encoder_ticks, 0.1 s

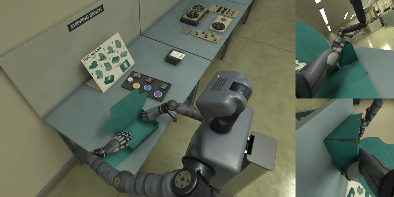R joints -12 18 -4 116 -142 48 95, 480 -207 31, 70 -20 -68, 28 96 0, 12, tips 15 33 123, 21 60 124, 4 61 124, -13 60 121, -28 62 109. L joints 50 11 -60 27 124 -94 -109, 495 56 7, -34 -49 -80, 24 78 -58, 27, tips 55 -104 74, 27 -141 101, 4 -153 102, -18 -145 97, -38 -122 86. Torso joints 795. Base. Camera 107 454 1152, 30 -56 -77, -88 -47 -1
1906,2253,2003,3368,429,2589,3131,12,15,33,123,21,60,124,4,61,124,-13,60,121,-28,62,109,2622,2178,1367,2352,3454,983,805,27,55,-104,74,27,-141,101,4,-153,102,-18,-145,97,-38,-122,86,795,0,0,2048

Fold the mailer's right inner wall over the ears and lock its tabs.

1906,2255,2002,3365,433,2584,3127,9,16,35,123,20,57,124,4,61,124,-13,59,121,-28,62,109,2624,2173,1368,2342,3448,987,786,28,56,-104,74,27,-143,97,5,-153,103,-17,-145,97,-38,-122,87,794,0,0,2048
